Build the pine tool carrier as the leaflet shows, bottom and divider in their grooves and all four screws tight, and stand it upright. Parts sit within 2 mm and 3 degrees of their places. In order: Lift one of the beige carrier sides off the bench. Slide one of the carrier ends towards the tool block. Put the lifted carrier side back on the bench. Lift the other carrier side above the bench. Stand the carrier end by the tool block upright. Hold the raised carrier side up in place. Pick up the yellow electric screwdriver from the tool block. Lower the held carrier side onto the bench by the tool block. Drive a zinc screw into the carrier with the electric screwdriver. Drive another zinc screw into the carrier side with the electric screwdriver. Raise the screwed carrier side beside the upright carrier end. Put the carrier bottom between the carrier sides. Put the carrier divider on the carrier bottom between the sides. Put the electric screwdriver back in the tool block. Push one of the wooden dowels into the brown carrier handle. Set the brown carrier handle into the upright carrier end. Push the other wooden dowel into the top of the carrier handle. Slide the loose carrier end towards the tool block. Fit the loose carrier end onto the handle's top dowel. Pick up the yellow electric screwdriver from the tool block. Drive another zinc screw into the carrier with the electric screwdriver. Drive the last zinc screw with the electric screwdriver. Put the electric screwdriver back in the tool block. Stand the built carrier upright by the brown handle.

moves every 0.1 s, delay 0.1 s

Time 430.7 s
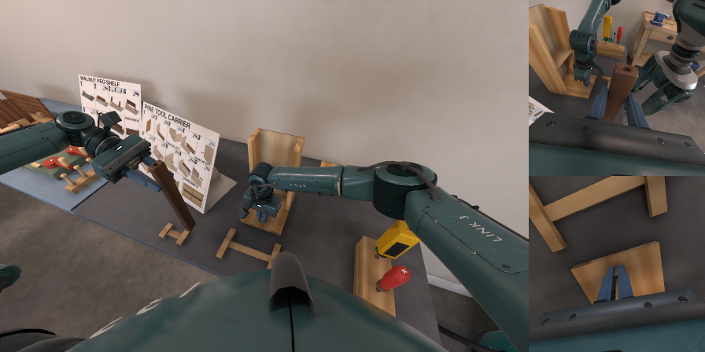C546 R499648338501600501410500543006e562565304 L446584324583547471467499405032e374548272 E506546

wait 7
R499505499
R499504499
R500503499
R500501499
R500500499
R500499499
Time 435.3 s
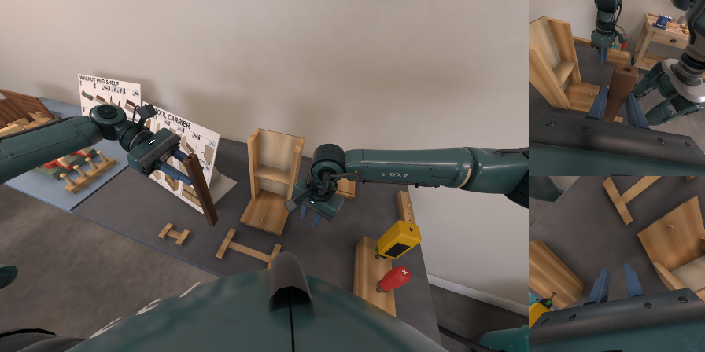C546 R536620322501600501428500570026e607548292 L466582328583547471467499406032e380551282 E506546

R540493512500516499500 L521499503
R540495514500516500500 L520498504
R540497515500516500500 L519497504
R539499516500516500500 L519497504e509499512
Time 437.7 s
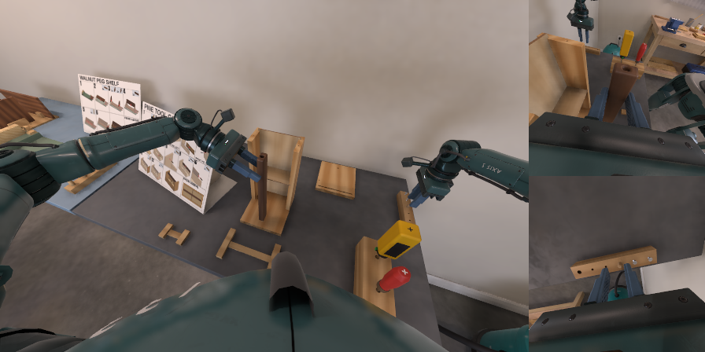C546 R630636350501600499535501594026e618556279 L503589336583547471467499406032e401558303 E506546

hold
hold
R500500500500500500494
R500503501 L500500501
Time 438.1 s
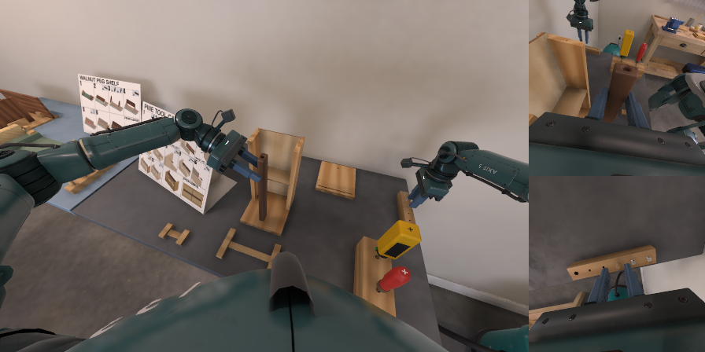C546 R630637350502600499536500593025e618556279 L503589336583547471467499406032e400558303 E506546

R500505502501499501500 L499501501
R501505502 L500502501
R501505501 L500503501
R499505500 L500503500
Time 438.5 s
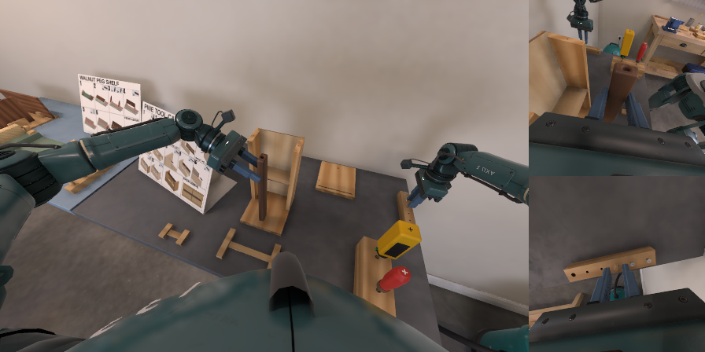C546 R631639351501600500535500594020e617557280 L502590337583547471467499406032e401558303 E506546

R500506500 L499503500
R500506500 L500502500
R500506500 L500503500
R500505501 L501503500
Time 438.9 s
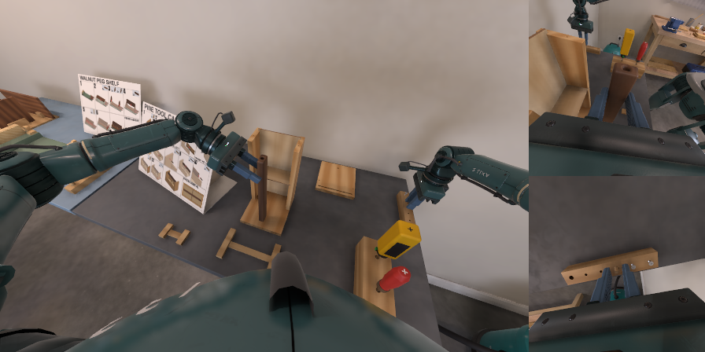C546 R630642351501600500535500594020e616559281 L502590337583547470467499406032e401559303 E506546

R500505500 L501504500
hold
R500502500
hold
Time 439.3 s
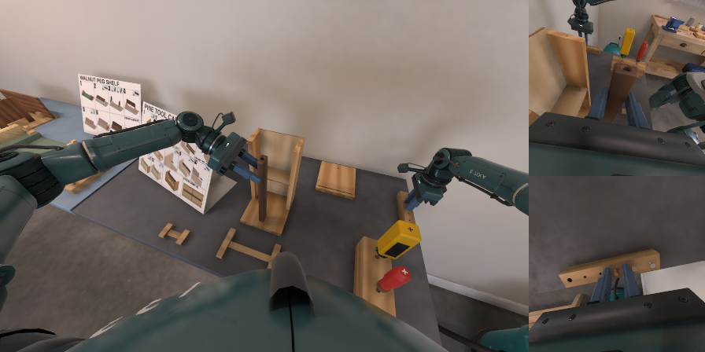C546 R630643351501600500535500594020e615559281 L502591337583547470467499406032e401559303 E506546

hold
R500500500500500500480
L500504500
L500505500
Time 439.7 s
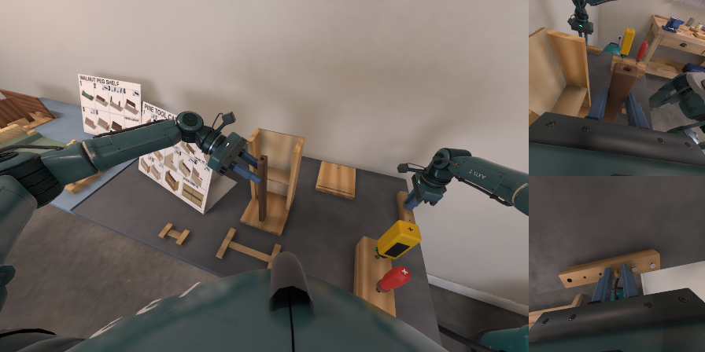C546 R630643351501600500535500594009e615559281 L502591337583547470467499406032e401559303 E506546

L500506500
L501507500
L501508500
L501509500
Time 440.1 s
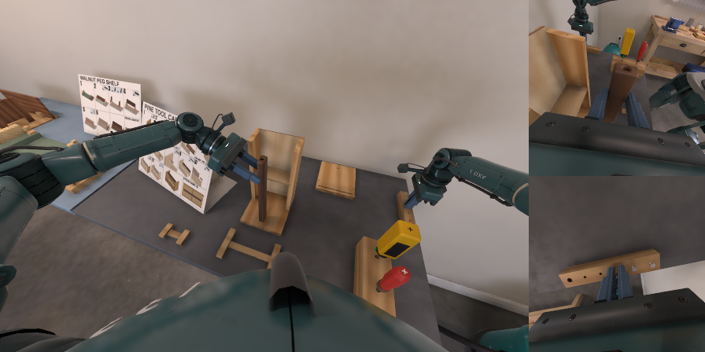C546 R630643351501600500535500594006e615559281 L502591337583547470467499406032e401559303 E506546

L501509500
L501510499
L501511499
L500512500
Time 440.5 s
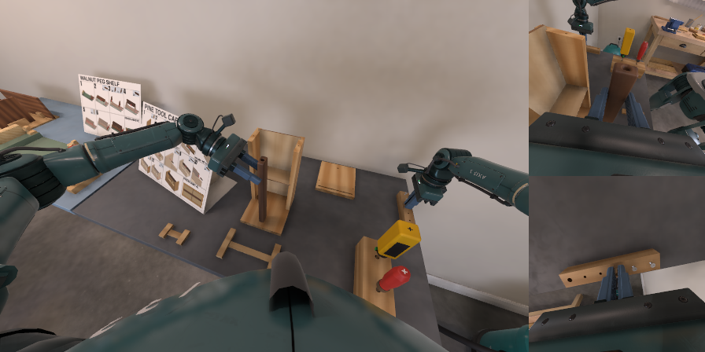C546 R630643351501600500535500594006e615559281 L502592337584546470467499406032e401560303 E506546

L500512500
L501513499
L501514499
L500514500
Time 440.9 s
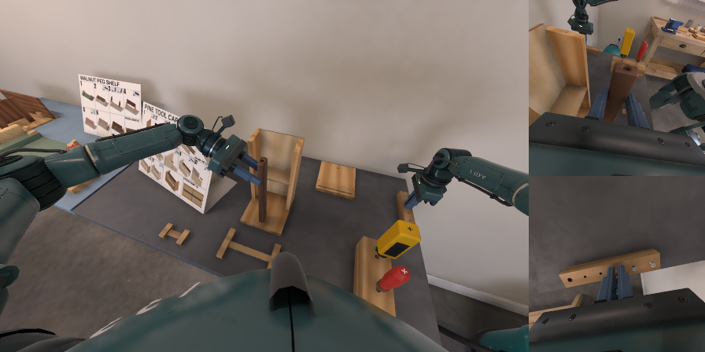C546 R630643351501600500535500594006e615559282 L502592337584546470467499406032e401561303 E506546

L500515500
L501516499
L501517499
L500517500
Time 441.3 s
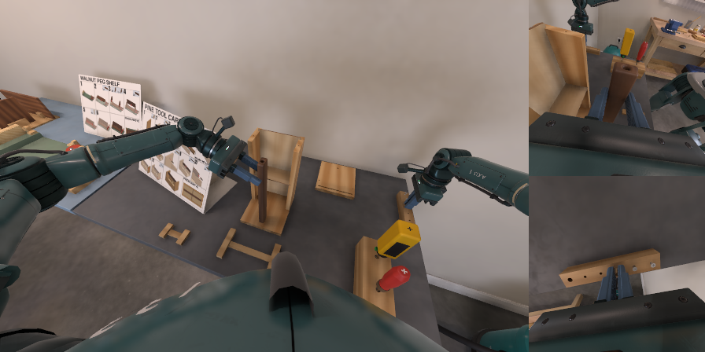C546 R630643351501600500535500594006e615559282 L503593337584545470467499406032e401561303 E506546

L500518500
L501519500
L500501501500500501500
L500500500500500502500
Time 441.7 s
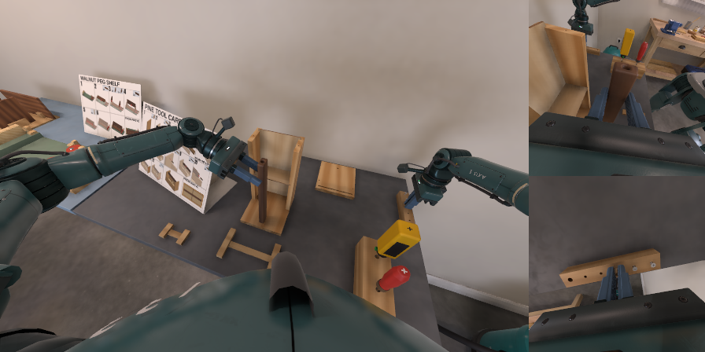C546 R630643351501600500535500594006e615559281 L502593337584544470467499406032e401562303 E506546

L501500500
hold
hold
hold
L500501500501500502500
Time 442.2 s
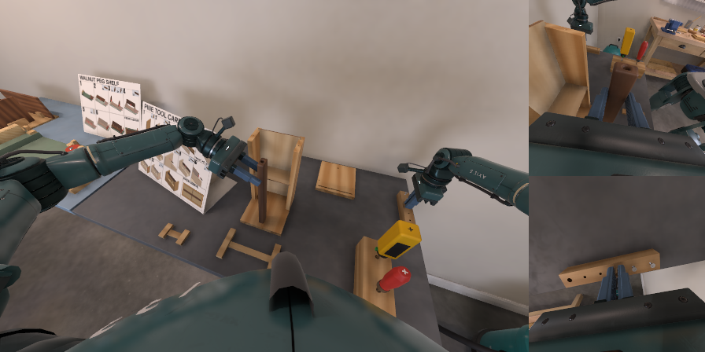C546 R630643351501600500535500594006e615559281 L502593337584545470467498406032e401561302 E506546

L500504499
L500506499
L500509500
L500512500
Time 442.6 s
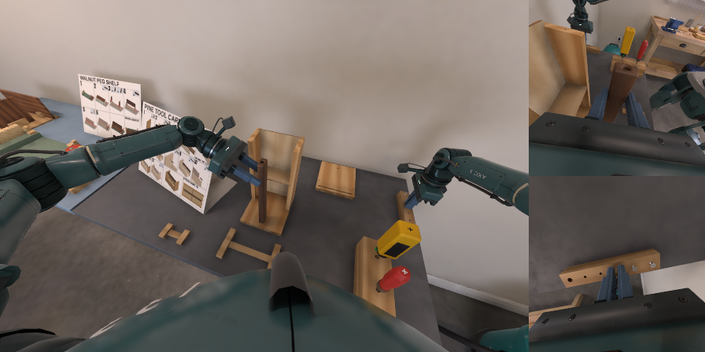C546 R630643351501600500535500594006e615559281 L502593337584546470467499406031e402561303 E506546

L500515500
L500518500
L500519500
L500520500
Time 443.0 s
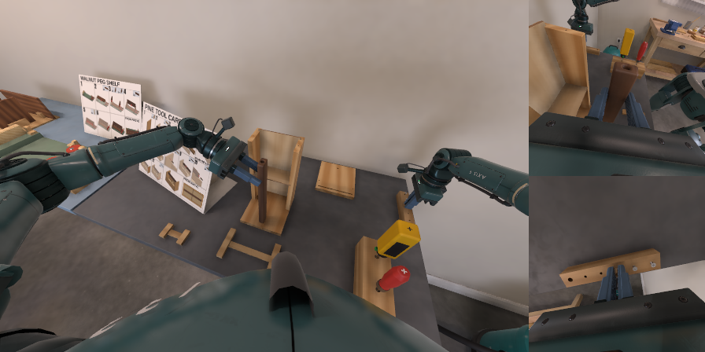C546 R630643351501600500535499594006e615559282 L502593338585544470467499406032e402562303 E506546

hold
L500520499
hold
L499520500
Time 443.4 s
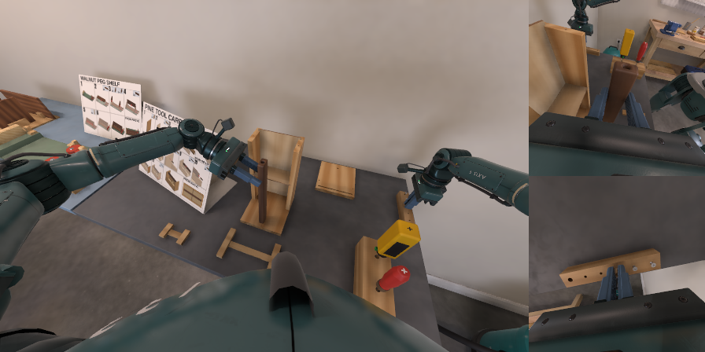C546 R630643351501600500535500594006e615559282 L503594337585543470467499406032e402563303 E506546

hold
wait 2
L500522500
L500523500
L499523500
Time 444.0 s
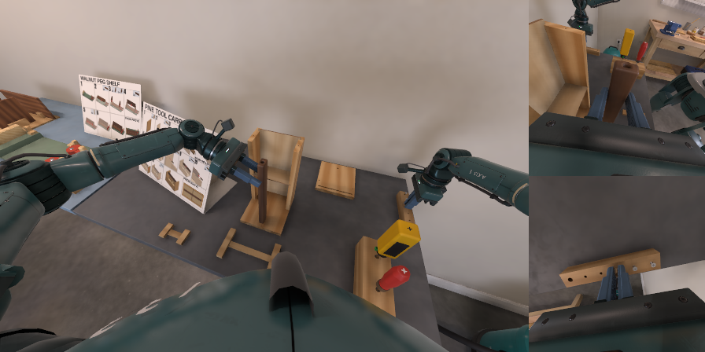C546 R630643351501600500535500594006e615559282 L503595337585544469467498406031e402563303 E506546

L499519500
L499521500
L499523500
L499523500
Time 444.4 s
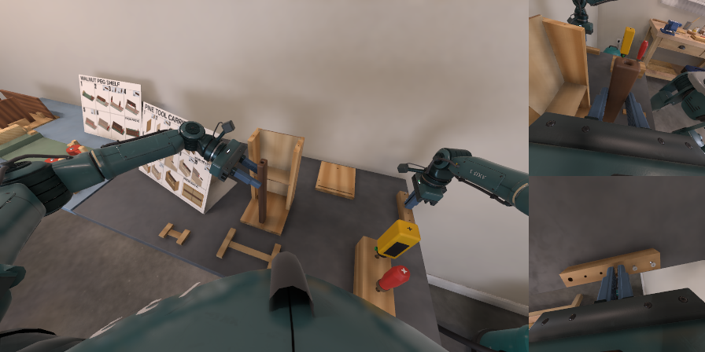C546 R630643351501600500535500594006e615559282 L503596337585543470467499406032e402564303 E506546

L499521500
L499522500
L499523500
L499520500
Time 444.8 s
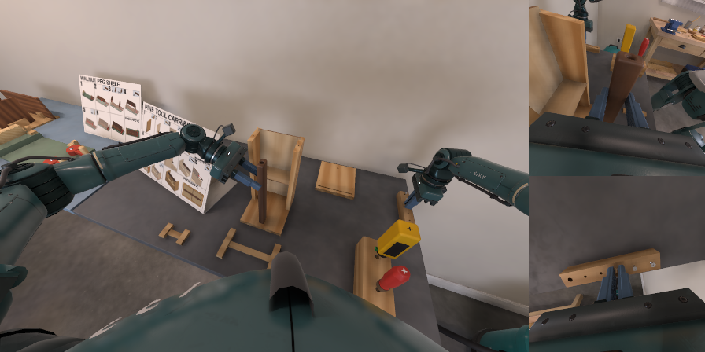C546 R630643351501600500535500594006e615559282 L503598337585544469467498406031e402564303 E506546

L499521500502500504500
L498523500
L498523500
hold
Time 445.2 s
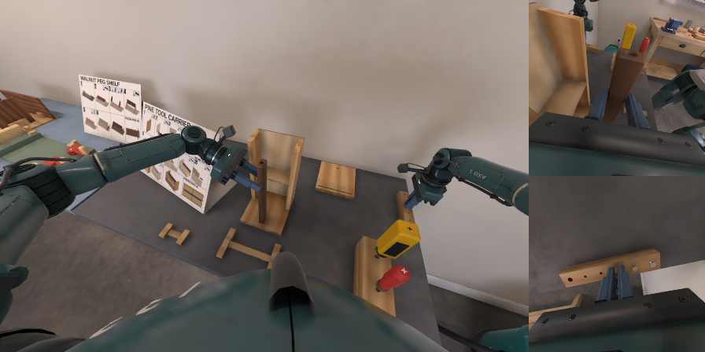C546 R630643351501600500535500594006e615559282 L502599337585544469467499406032e403565302 E506546

L499519500
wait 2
L499516500
L499513500501500504515
L499512500
hold
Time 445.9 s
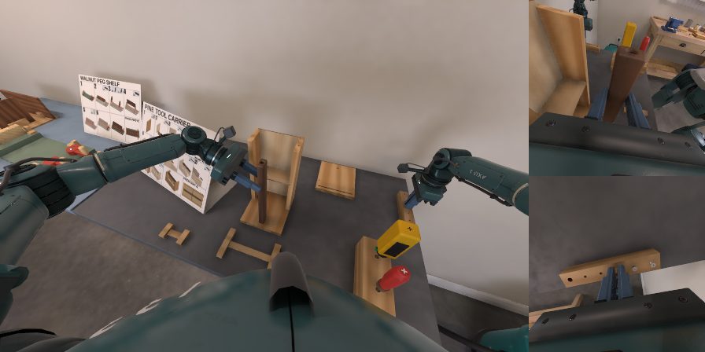C546 R630643351501600500535500594006e615559281 L502602337584546469467498406041e403565302 E506546

hold
hold
hold
hold
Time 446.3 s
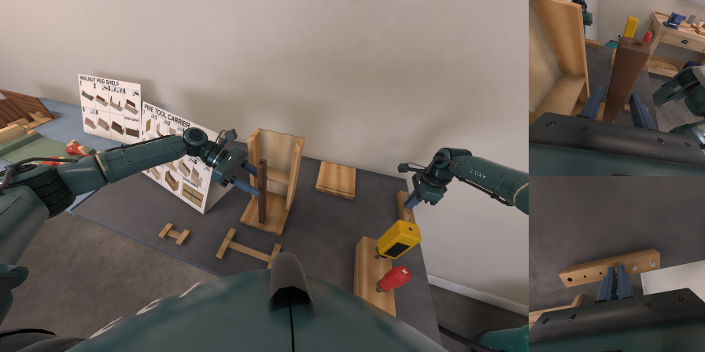C546 R630643351501600500535500594006e615559281 L502602337583547470467499406047e403565302 E506546

hold
L500498500
L499495500
L500489500
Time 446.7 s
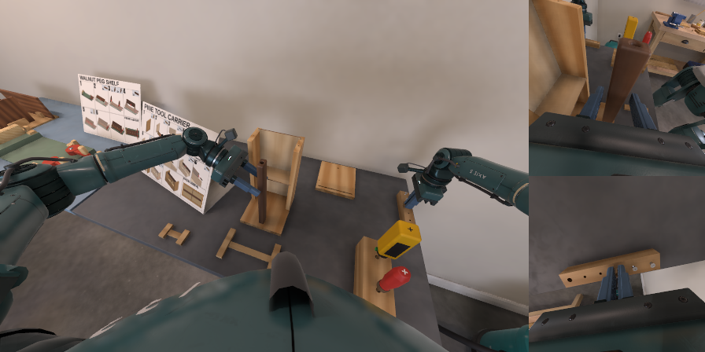C546 R630643351501600500535500594006e615559281 L502601337583547470467499406047e402564302 E506546

L500484500
L500477500
L501473500
L501470500
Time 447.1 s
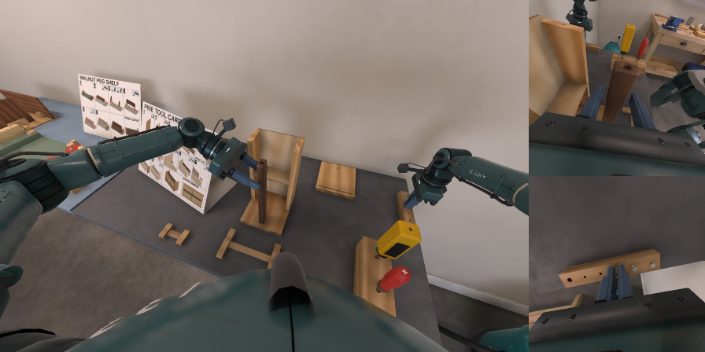C546 R630643351501600500535500594006e615559281 L502591337583547470467499406047e401561302 E506546

L502470500
L502473500
L503476499e499487503
L502481499
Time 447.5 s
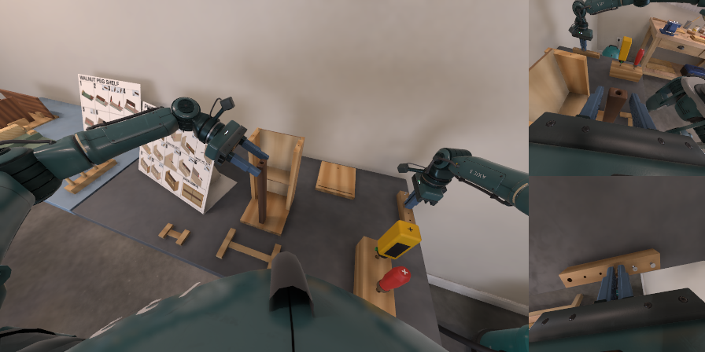C546 R630643351501600500535500594006e615559281 L503579336583547470467499406047e401555303 E506546

L502485500
L501491500
L501494500
hold
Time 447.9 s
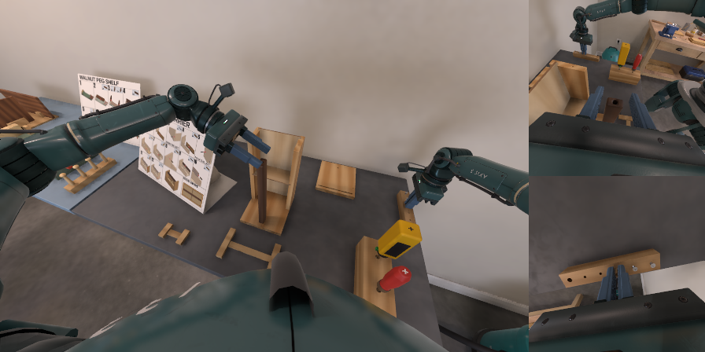C546 R630642351501600500535500594006e616559281 L504574336583547470467499406047e401553304 E506546

hold
L500501500500500500463
hold
hold
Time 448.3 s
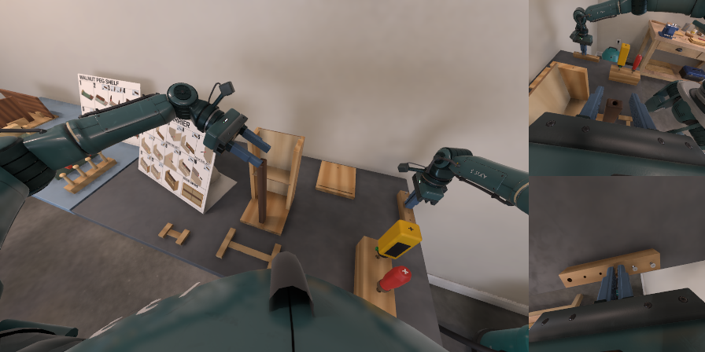C546 R630642351501600500535500594006e616559281 L504574336583547470467499406038e401553304 E506546

hold
hold
hold
hold
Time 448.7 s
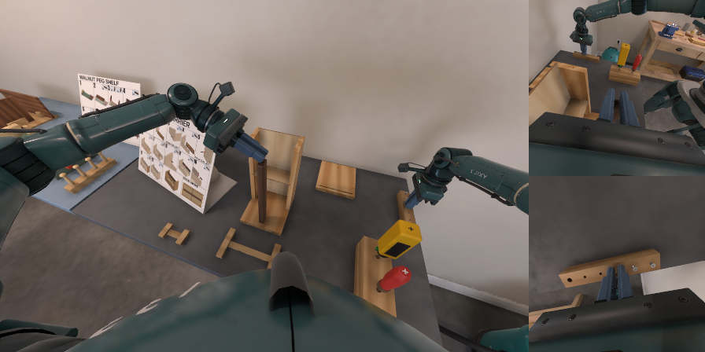C546 R630642351501600500535500594006e616559281 L504574336583547470467499406009e401553304 E506546

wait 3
L500501500
L500504500
L500507500
L500508500
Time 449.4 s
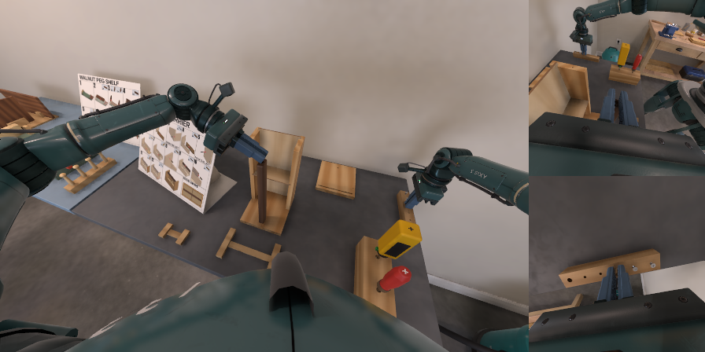C546 R630642351501600500535500594006e616559281 L504575336583547470467499406009e401554304 E506546

L500507500
L500509500
L500512500
L499515500
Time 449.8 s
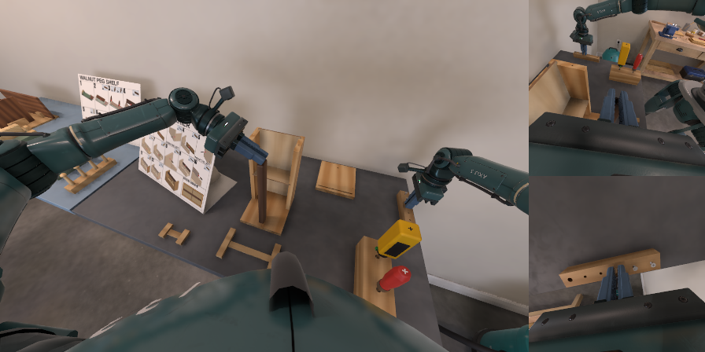C546 R630642351501600500535500594006e616559281 L504576337584546470467499406009e401555304 E506546

L499518500
L499521500
L499522500
L499524500
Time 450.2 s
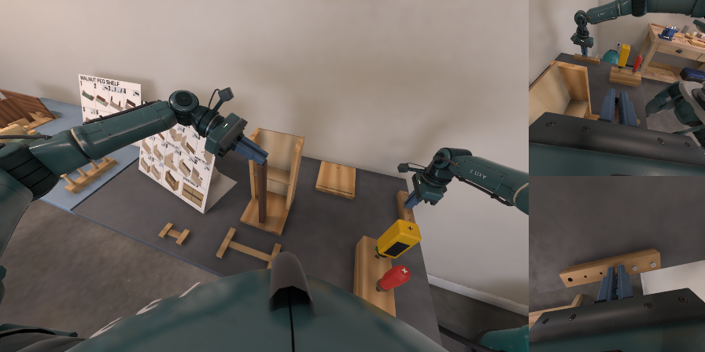C546 R630642351501600500535499594006e616559282 L504576337585544470467500406009e401556304 E506546

hold
L499524500
L499524500
L499525499
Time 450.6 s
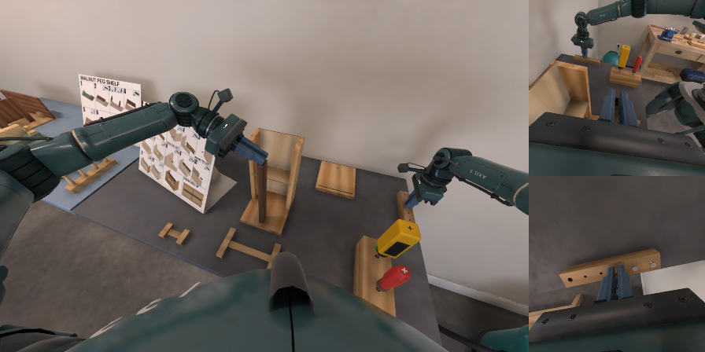C546 R630642351501600500535499594006e616559282 L504576337585543470467500406009e401556304 E506546

hold
L499525500
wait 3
L499526499
hold
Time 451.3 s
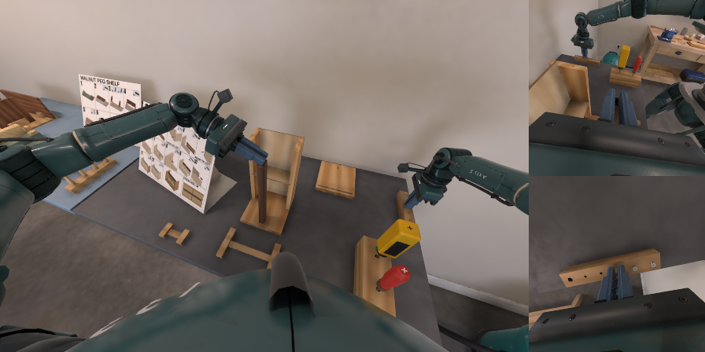C546 R630642351501600500535499594006e616559282 L504577337586542470467500406009e401556304 E506546

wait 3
R500500502 L499523500
R500497502 L499520500
R500492501 L499514500
R499487501 L498507500
R497481501 L496498499501499505500
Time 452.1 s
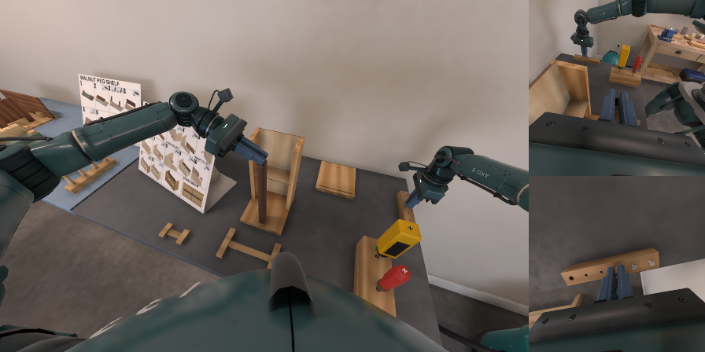C546 R630639351501600500535500594006e617557280 L504576337585544470467499406009e401555304 E506546

R493476500 L493490498501498505500
R488470499 L488485497501497504500
R484468498500499500500 L484487495501495503500
R479466498 L478492494500494504500
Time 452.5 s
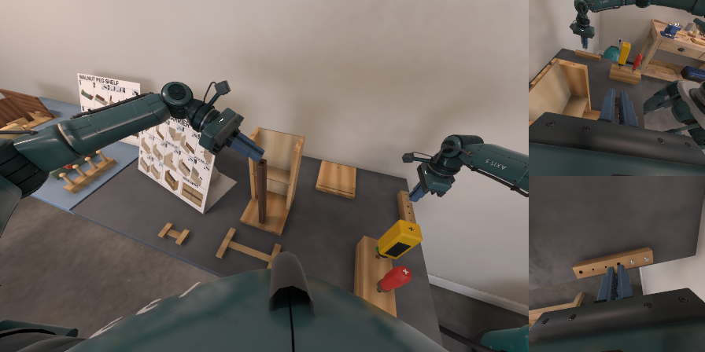C546 R626628350501600500535499594006e621551276 L500572336583549473470498405009e396551301 E506546

R474465497499499500500 L474495493500493505500e477487480
R472464497 L473496492500492505500
R473465497499499500500 L473496492500492504500
R472468496 L472497492500493505500
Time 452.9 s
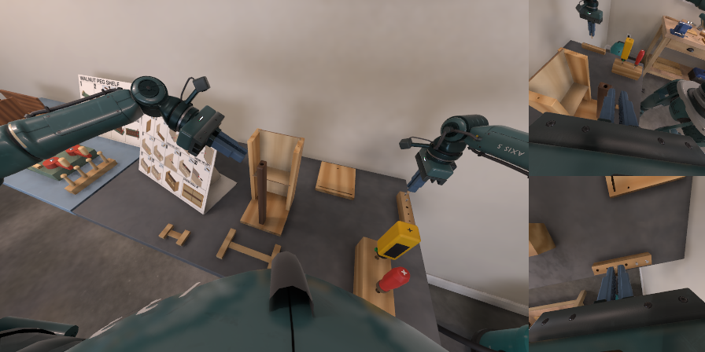C546 R616614349502600500534500594006e624545274 L489571333582555483481497402009e386548291 E506546

R470469496499499500500 L473497492500493505500
R467470495499498500500 L473498491500492505500
R464472494 L473498492500492505500
R463476494500498501500 L474498492500492505500
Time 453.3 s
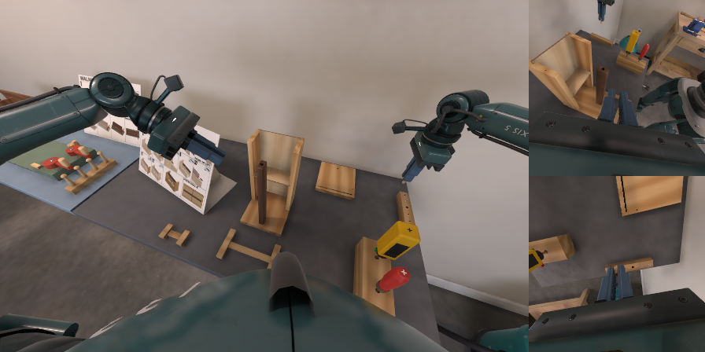C546 R602601347502600499532500595006e623540274 L477570329579560493493496400009e378545280 E506546

R462479494 L474498492500492505500
R461480493500498500500 L474497492500493504500
R459480492499498500500 L473497492501493504500
R458481493499498500500 L472497492501492505500
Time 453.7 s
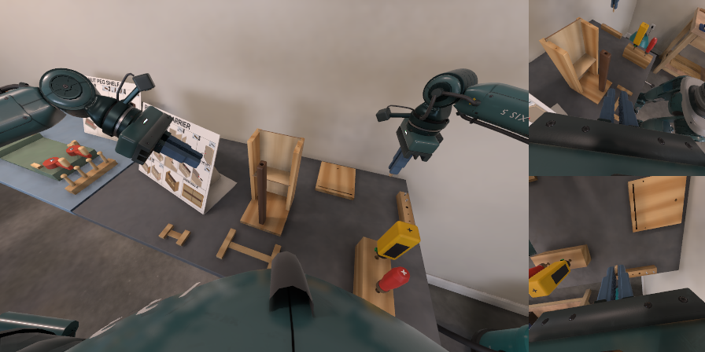C546 R586591344502600500529500596006e621537278 L466569326576565502505497400009e372542268 E506546

R458481494e487488514 L472496492500492505500
R458480494500498500500 L473496492500492505500
R459480494 L473497492500492505500
R460480494500498501500 L473496492500493505500
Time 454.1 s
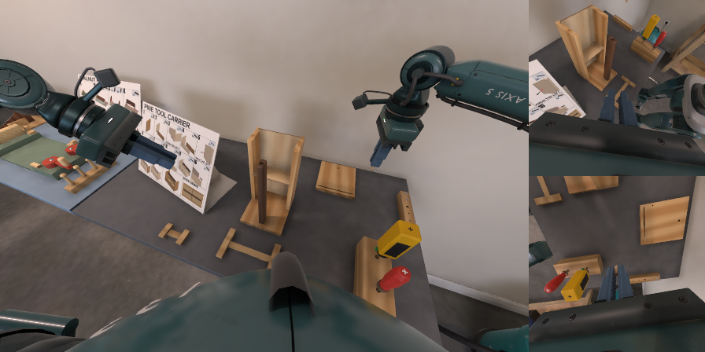C546 R568581341502600499527500596006e615531284 L454566323570571512518498402009e369540256 E506546

R460481494500498501500 L473496492500493505500
R459481495500498500500 L474496492500492505500
R458482494500498500500 L474497493500492504500
R459484494 L477498494500494504500
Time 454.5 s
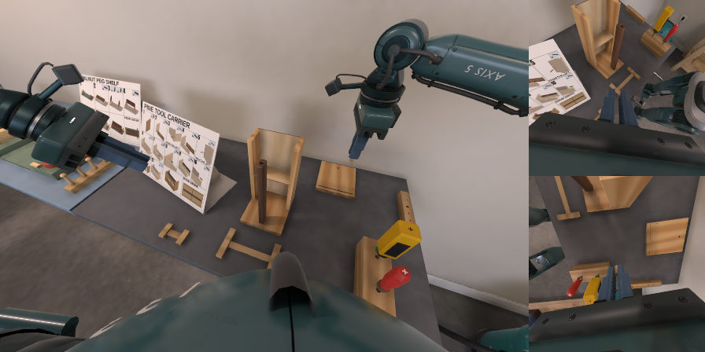C546 R550573339502600499524501597006e606527291 L442565320563575519529500404009e368539245 E506546

R459487495500498501500 L482499494500495503500
R459492497 L488499496500497502500
R456495498500498500500e468491516 L493500498500498501500
R454499500 L496500500e499504499
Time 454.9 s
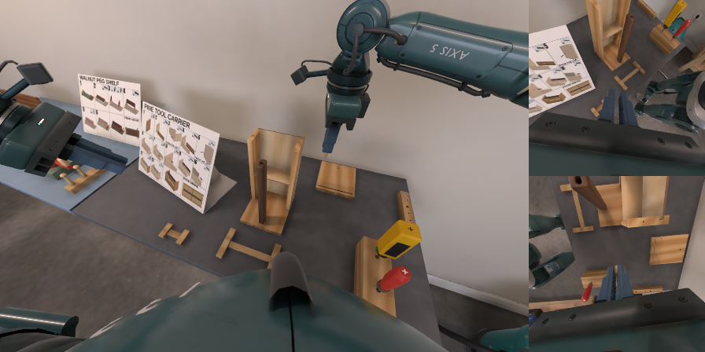C546 R532568337501600499522501598006e594523298 L435564318559578523535502406009e368538239 E506546

R454502502500499500500
R456504503
R458505503500499501500
R463508503
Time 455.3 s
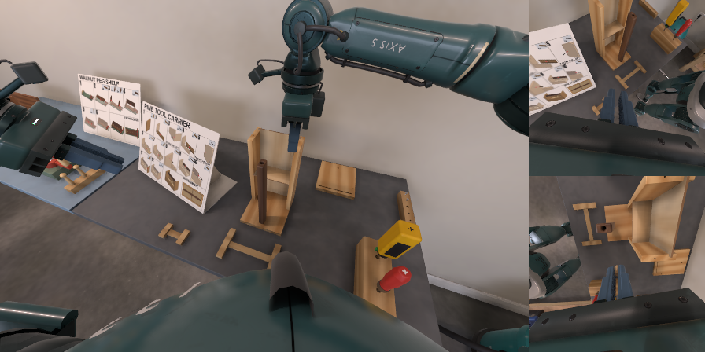C546 R513569337502600499520501598006e577522304 L435564318558578524536502407009e368539239 E506546

R470510503501499500500
R479510503
R486509502500499500500
R493508501
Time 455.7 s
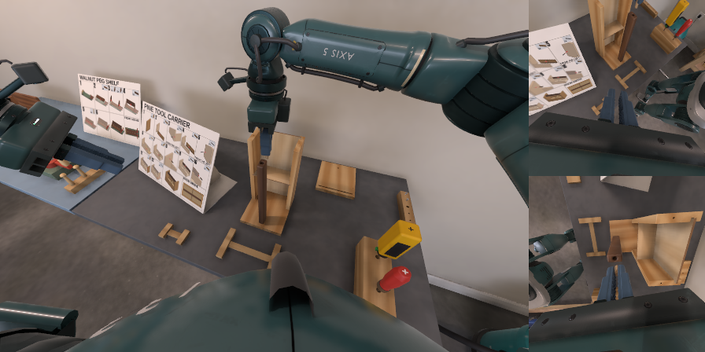C546 R501573338502600499519501598006e568524306 L435564318558578524536502407009e368539239 E506546

R497506501
hold
hold
hold
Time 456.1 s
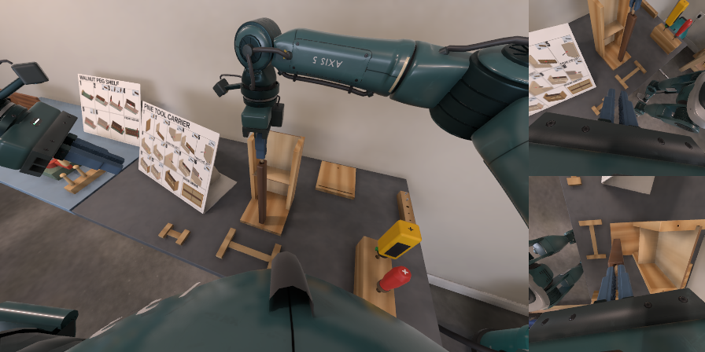C546 R500575339502600499518501598006e567525306 L435564318558578524536502407009e368539239 E506546

R500500499
hold
R500501499
R500502499
R500503500
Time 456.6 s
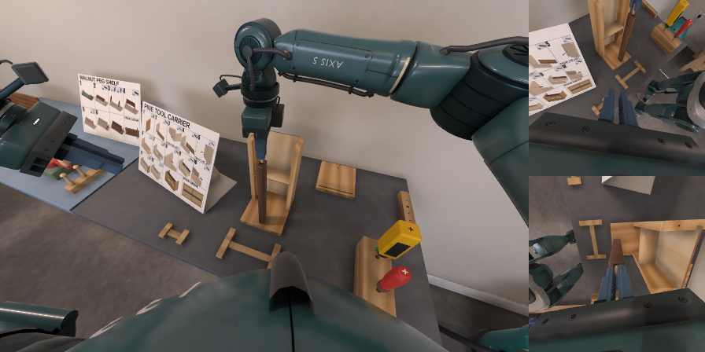C546 R500575338502600499518501598006e568525306 L435564318558578524536502407009e368539239 E506546

R500503500
R500503500
R501504500
R501505500
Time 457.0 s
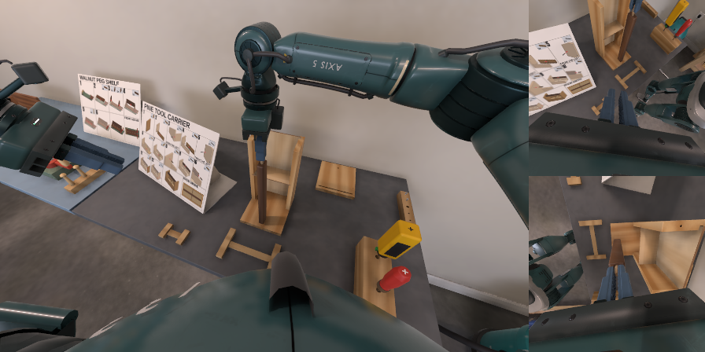C546 R500576338502600499518500598006e568526306 L435564318558578524536502407009e368539239 E506546

R501505500
R501506500
R500507500
R500508500
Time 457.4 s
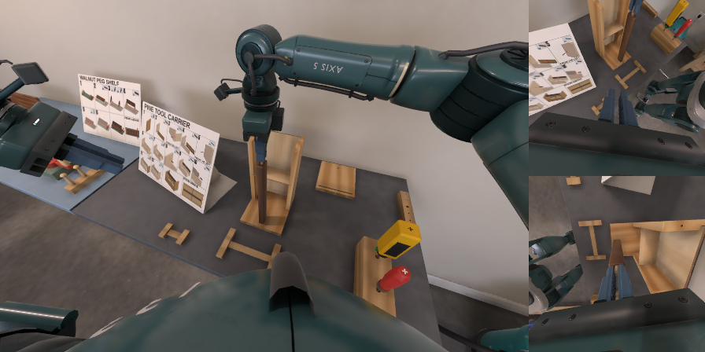C546 R500577339501600499518500598006e568526306 L435564318558578524536502407009e368539240 E506546

R501509499
R501509499
R501510500
R501510500
